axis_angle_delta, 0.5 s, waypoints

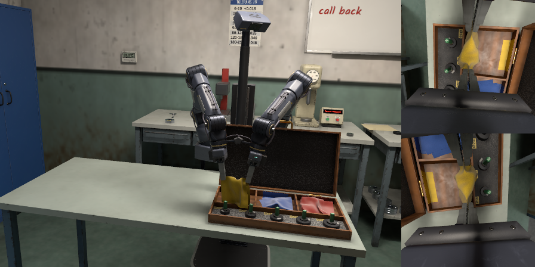R 573 -19 134, 14 19 -97, 99 0 14, 3. L 573 85 133, 14 -19 -97, -99 0 -14, 2. Base. Camera 1858 117 636, -95 -18 -24, -19 98 3

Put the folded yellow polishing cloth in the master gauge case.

right position: -6.7 0.0 -4.8; rotation: -0.01 1.00 0.00 10.2; gripper: 0.1
left position: -6.9 0.1 -4.6; rotation: 0.04 1.00 0.00 10.2; gripper: 0.0
base: 0.0 0.0 0.0
